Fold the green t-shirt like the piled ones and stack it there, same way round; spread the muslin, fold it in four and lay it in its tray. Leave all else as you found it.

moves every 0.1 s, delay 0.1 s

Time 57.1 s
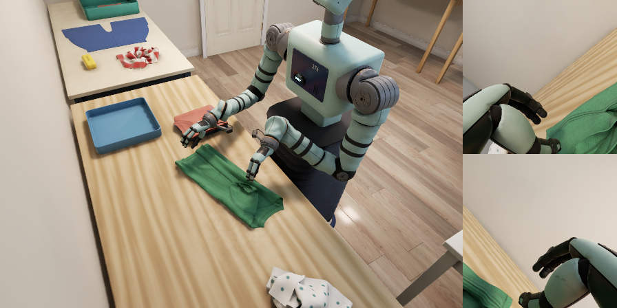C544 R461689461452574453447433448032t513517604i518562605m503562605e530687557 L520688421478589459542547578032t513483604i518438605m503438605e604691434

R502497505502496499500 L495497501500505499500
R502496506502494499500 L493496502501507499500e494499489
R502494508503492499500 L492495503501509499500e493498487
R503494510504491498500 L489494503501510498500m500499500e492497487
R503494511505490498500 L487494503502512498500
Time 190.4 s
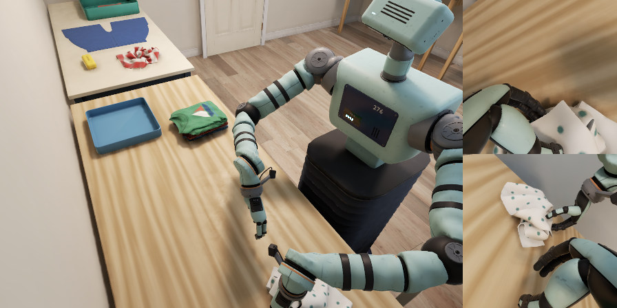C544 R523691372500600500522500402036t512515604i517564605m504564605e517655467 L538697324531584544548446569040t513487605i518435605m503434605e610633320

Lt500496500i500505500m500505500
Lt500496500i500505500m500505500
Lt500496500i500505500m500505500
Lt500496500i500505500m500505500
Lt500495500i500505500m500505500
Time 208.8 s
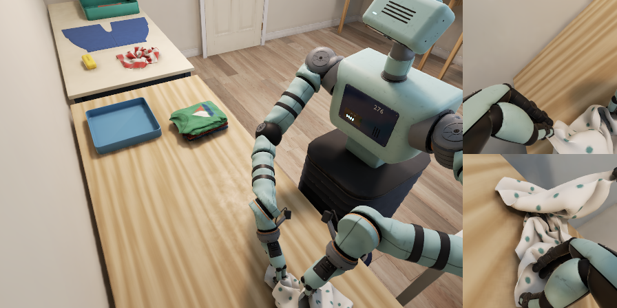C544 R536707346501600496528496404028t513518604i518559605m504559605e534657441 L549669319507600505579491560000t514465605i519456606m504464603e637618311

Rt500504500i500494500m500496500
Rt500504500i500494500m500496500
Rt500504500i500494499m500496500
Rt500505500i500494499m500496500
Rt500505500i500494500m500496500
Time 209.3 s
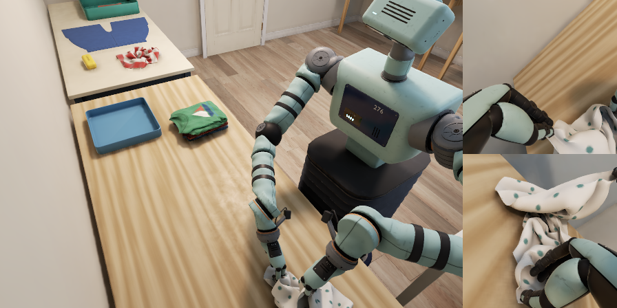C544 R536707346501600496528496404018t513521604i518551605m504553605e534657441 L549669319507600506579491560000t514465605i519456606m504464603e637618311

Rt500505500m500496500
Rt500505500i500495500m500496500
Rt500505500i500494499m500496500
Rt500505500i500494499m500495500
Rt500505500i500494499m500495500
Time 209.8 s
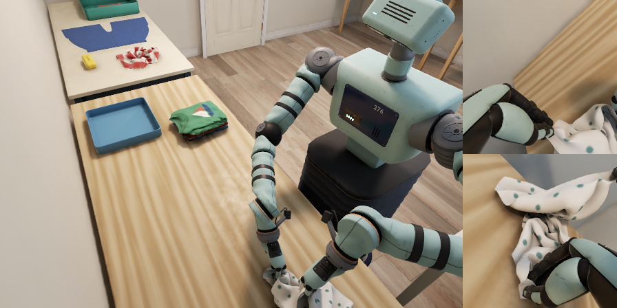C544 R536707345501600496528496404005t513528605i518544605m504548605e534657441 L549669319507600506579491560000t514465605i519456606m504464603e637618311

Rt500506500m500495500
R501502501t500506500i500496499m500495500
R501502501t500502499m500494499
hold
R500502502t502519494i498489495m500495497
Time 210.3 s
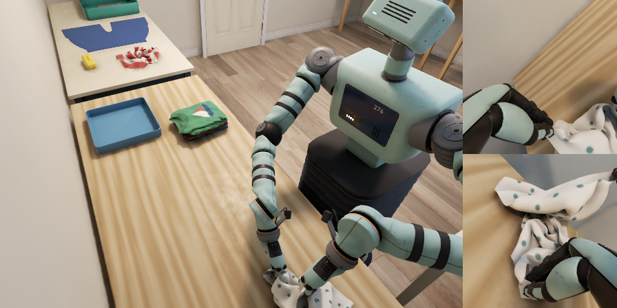C544 R536707345501600496528496404001t512528606i519542605m504543606e534657441 L549669319507600505579491560000t514465605i519456606m504464603e637618311

R500501502t504534484i496480489m501491494
Rt507546472i494472482m501486491
Rt506545471m500485490
R501502502i494471481
Ri495472481m500484490
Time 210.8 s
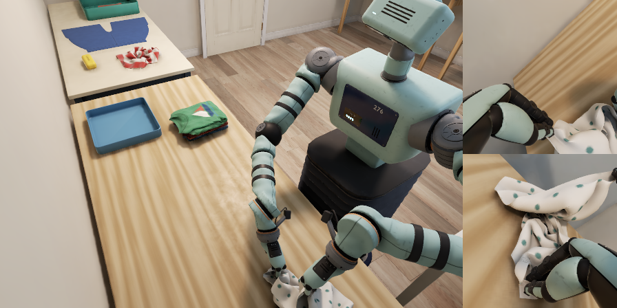C544 R536707345501600496528496404000t512530605i518540605m504543606e534657441 L549669320507600505579491560000t514465605i519456606m504464603e637618311

hold
R500502501
hold
hold
R500503502
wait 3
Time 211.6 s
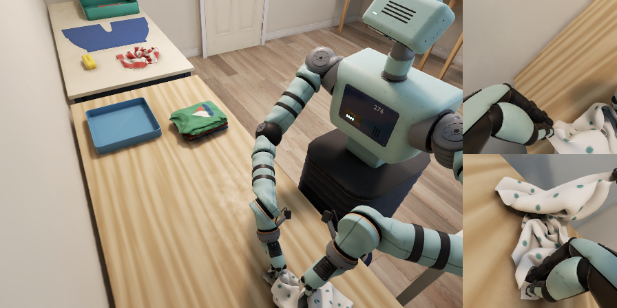C544 R536707345501600496528495404000t510531605i518540605m504544606e534657441 L549669319507600505579491560000t514465605i519456606m504464603e637618311

R500502502
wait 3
R500501502
R499498503 L500497501
R498494505500501500500 L500496502499501501500
R498489506 L501495502
R498483508500502500500 L502493503499501501500
R497479510500503500500 L502492504499502501500
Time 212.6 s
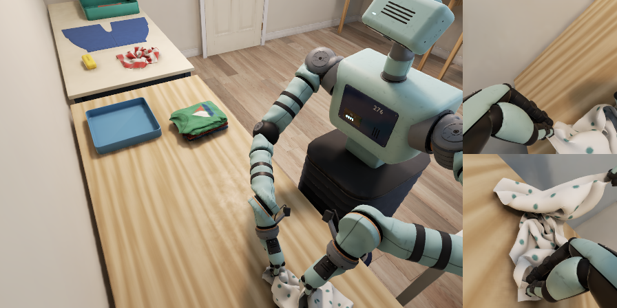C544 R535703347501600496526496404000t510531605i518540605m504544606e531657444 L549667320506600504580493559000t514465605i519456606m504464603e637617311

R495476513 L501491504499502501500
R494474515501503499500 L501491504499502502500
R493473517501505499500 L501490504499503502500
R492473518500506500500 L502489505499503502500
R491473520499507500500 L502489507499504502500
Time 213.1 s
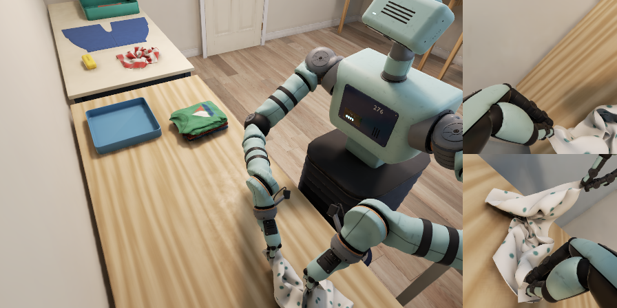C544 R531690355500600496518496402000t510531605i518540605m504544606e523654452 L550663321503600502583496556000t514465605i519456606m504464603e639615311

R491473522499508499500 L501490507499504502500
R490474523500508499500 L501490508499504502500
R489475524500509500500 L501489509499504502500
R489474525499509500500 L500489509499504502500
R489475526499508500500 L500489510499504502500
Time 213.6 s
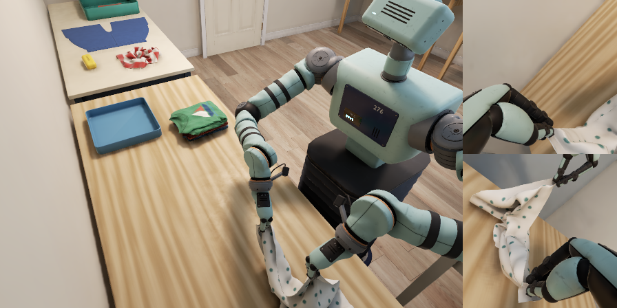C544 R525676367500600494502494400000t510531605i518540605m504544606e515650464 L550658325499600500587501549000t514465604i519456606m504464603e641613311

R488475528500508500500 L501489511499504502500
R487475530500509499500 L501490512499504502500
R487476531499509499500 L500490513499504502500t506460472
R486476532499508500500 L500489514499504502500
R485476533500508500500 L500489514499504502500
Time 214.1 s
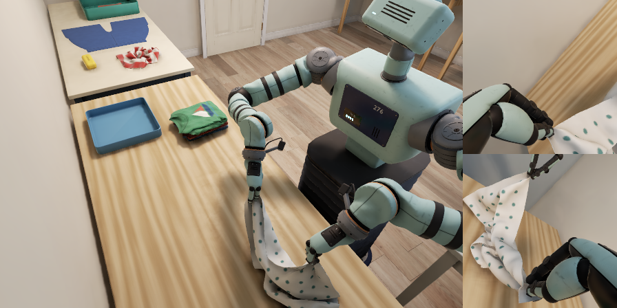C544 R517663383499600492486492401000t509531605i518539605m504544606e508644479 L549653331495600498591505542000t514465604i519456606m504464603e641612311

R485477533500508500500 L499489514499504502500
R487480531500507500500 L500490513499504502500
R488482527500506500500e498491523 L500492512
R490485522500505500500 L500493510500502501500
R493489518500504499500 L500494508500502501500
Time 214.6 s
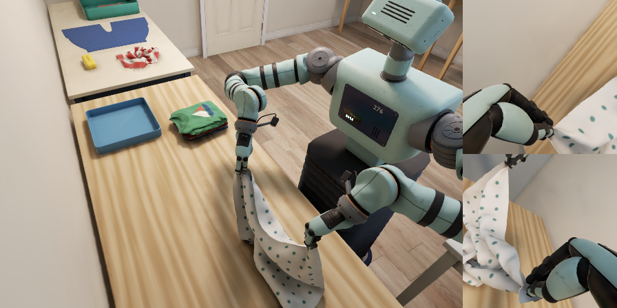C544 R510653398497600491473491404000t509531605i518539605m504544606e506637493 L549648337492600497593508537000t514465604i519456606m504464602e640610311

R495493513500503500500 L501496505500502501500
R497495508500502500500 L501497504
hold
hold
hold
hold
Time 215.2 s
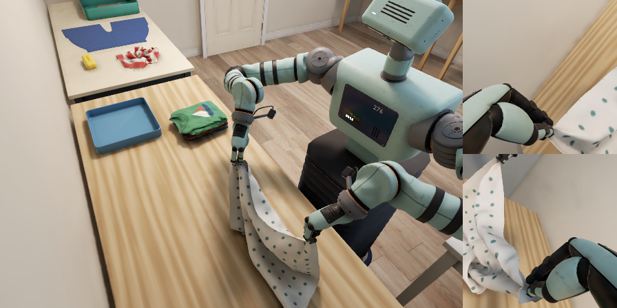C544 R508651402498600492470491405000t509531605i518539605m504544606e506635497 L549648339492600497593509535000t514465604i519456606m504464602e639610311

R501498501
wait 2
R500497501 L500497501499500500500
R500496501500500501500 L500496501499500501500
R499493502499500502500 L499493501
R498490503 L498490500499500502500
R497487503499501502500 L497487500499500503500
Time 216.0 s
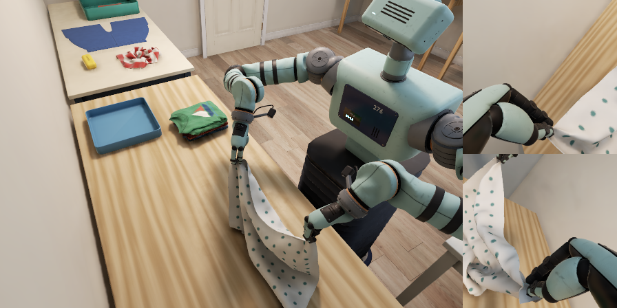C544 R507649402496600491470490405000t509531605i518539605m504544606e506634497 L548646339491599496593510535000t514465604i519456606m504464602e639609311

R495484503499501503500 L497485500499500504500
R494482503498501504500 L496482500498500505500
R492479503498501505500 L494480499498500505500
R490476503498501505500 L492477499498500506500
R489475503497501506500 L490475498497500507500
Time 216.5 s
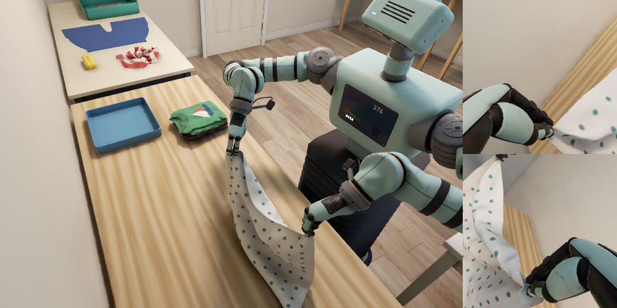C544 R503640403489599488470486406000t509531605i518539605m504544606e505628498 L545637338483598493592519535000t514465604i519456606m504464602e638607311

R488474502497501507500 L489474497497500508500
R486472501497501507500 L488474497497500508500
R485473500497501507500e498494496 L487475496497500508500
R484475500497501507500e499496495 L486477495497500508500
R483478499497501507500 L485479495497500509500
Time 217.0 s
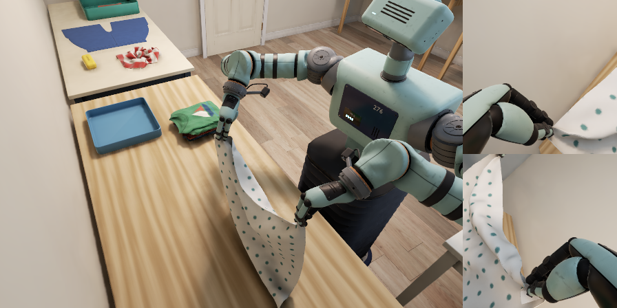C544 R495626403477596483470476407000t509531605i518539604m504544606e504623497 L537624335469594488588533533000t513465604i519456606m504464602e634605312

R484479498497501507500 L485481494497500509500
R484481497496501507500 L485484494497500509500
R483482496495501508500 L484484493497500509500
R481484495495501508500 L482485492496500509500
R480484494495501508500 L481485492496500510500
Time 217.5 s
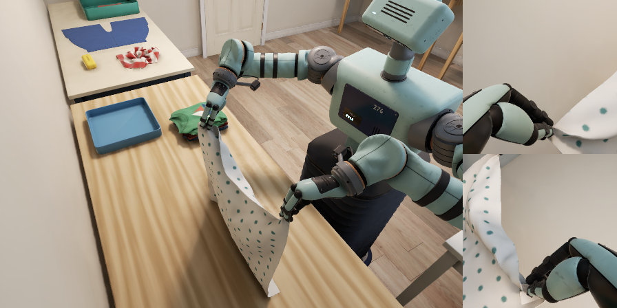C544 R484616401464591477473466410000t509531605i518539604m504544607e504622495 L527614331455587483582549531000t513465604i519456606m504464602e630607312

R479485493495501508500 L480486491497500510500
R479485492494501508500 L480486491497500509500
R478485491494501508500 L479487490496500509500
R476486491494501508500 L478487489496500510500
R475488490494501508500 L477489488497500510500
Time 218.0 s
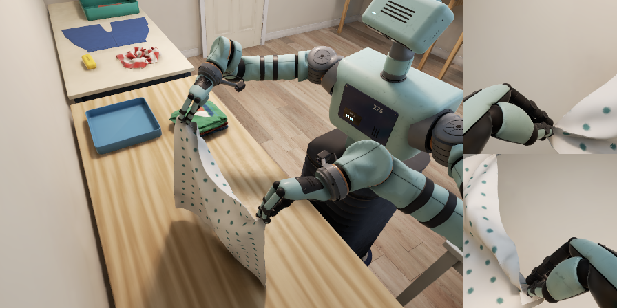C544 R471608395452582469477454414000t509531605i518539604m504544607e503623489 L515607325441577477572564527000t513464604i519456606m504464602e622612313

R475489489495501508500 L476491488497500509500
R475491488495501508500i496475483 L477493488497500509500
R475494488495502507500 L477494488497500508500
R478494489496502506500 L479495490497500507500
R482494491496501505500m501481489 L483495492498500507500
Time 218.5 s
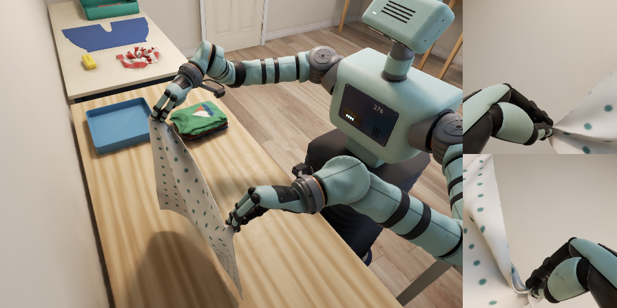C544 R456603388442572462482444419000t502534603i517532601m504546607e503624482 L501603317430566473562575523000t513464604i519456606m504464602e614617316

R485495494496501505500t516535476i498489491 L486495493498500506500e488504505
R487496494497501504500t514528480i499493494 L488496494498500505500
R489497495498500503500m502475486 L491497495498500504500
R493497495498500503500 L493498496499500503500
R496498497 L495498498499500502500
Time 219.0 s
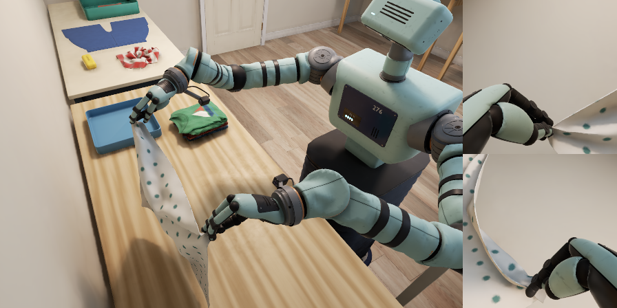C544 R448602384437566459486438423000t504546599i515522595m503551609e504624477 L493602313424559471555581520000t513464604i519456606m504465602e609618318

R498498499499500501500t514526481 L498498499499500502500
R500498500499500501500
L501498501
hold
hold
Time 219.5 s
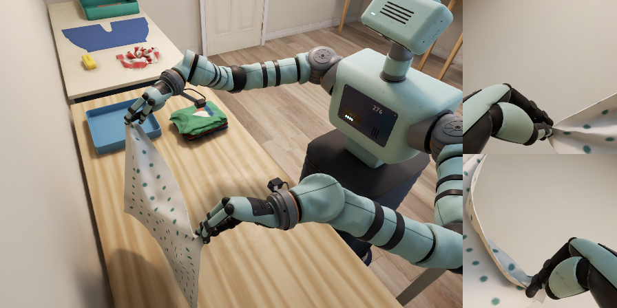C544 R447601383435564459486437423000t504546599i515522595m502551609e504625476 L492602312423557471554582519000t513464604i519456606m504465602e608619319

hold
hold
R502498501
R503498501
hold
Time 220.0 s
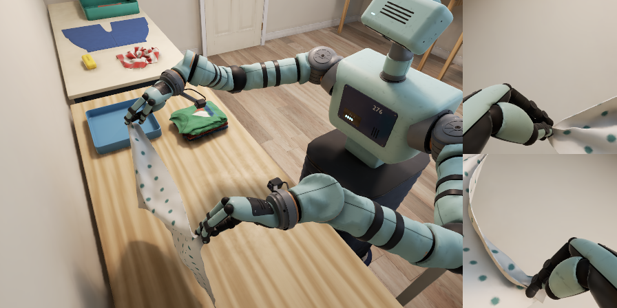C544 R447601383435564459487437423000t504546599i515522595m502551609e504625476 L492602312423557471554582519000t513464604i519456606m504465602e608619319

hold
hold
hold
hold
hold
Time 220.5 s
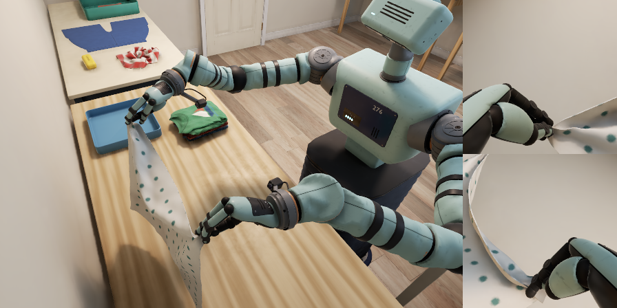C544 R447601383435564459486437423000t504546599i515522595m502551609e504625477 L492602312423557471554582519000t513464604i519456606m504465602e608619319

hold
hold
hold
hold
hold
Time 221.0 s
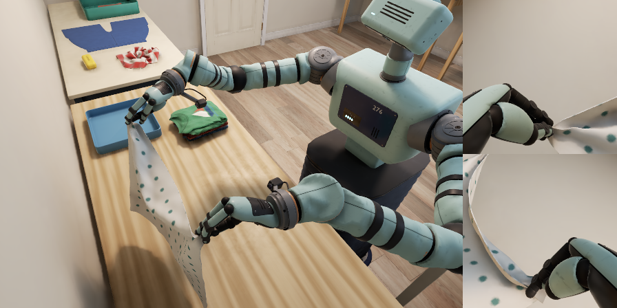C544 R447601383435564459486437424000t504546599i515522595m502551609e504625477 L492602312423557471554582519000t513464604i519456606m504465602e608619319

hold
hold
hold
hold
hold
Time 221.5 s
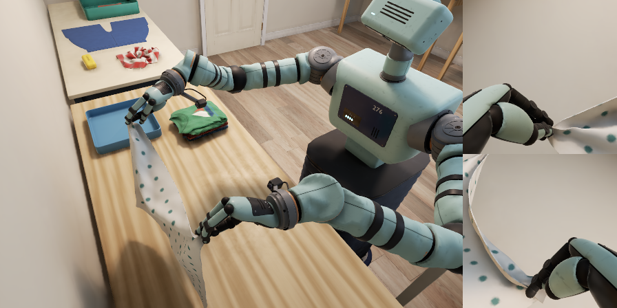C544 R447601383435564459486437424000t504546599i515522594m502551609e504625477 L492602312423557471554582519000t513464604i519456606m504465602e608619319

hold
hold
hold
hold
hold
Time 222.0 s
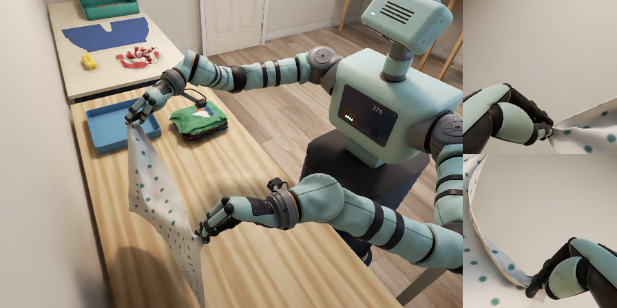C544 R447601383435564459486437423000t504546599i515522594m502551609e504625477 L492602312423557471554582519000t513464604i519456606m504465602e608619319

hold
hold
hold
hold
hold
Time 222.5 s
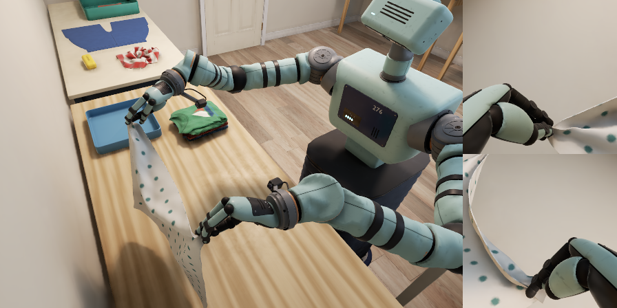C544 R447601383435564459486437423000t504546599i515522594m502551609e504625477 L492602312423557471554582519000t513464604i519456606m504465602e608619319

hold
hold
hold
hold
hold
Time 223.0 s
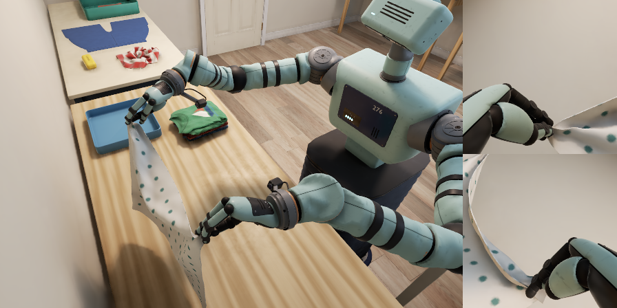C544 R447601383435564459486437423000t504546599i515521594m502551609e504625477 L492602312423557471554582519000t513464604i519456606m504465602e608619319

hold
hold
R502499502 L502499501500500499500
R503500503501500499500 L504500502
R505502504 L506502504499499498500
